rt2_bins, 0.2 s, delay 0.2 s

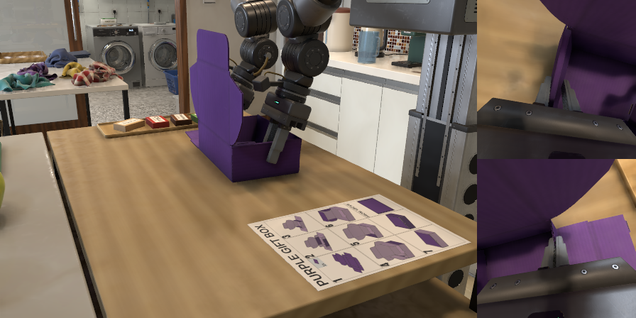R 557 -102 53, 54 -4 -84, -8 -100 0, 2. L 521 116 46, 34 -2 -94, -3 -100 1, 22. Base. Camera 939 902 351, -38 -86 -33, -91 41 0

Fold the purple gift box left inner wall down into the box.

0 128 128 128 128 128 128 255 128 128 128 128 128 129 231 128 128 128
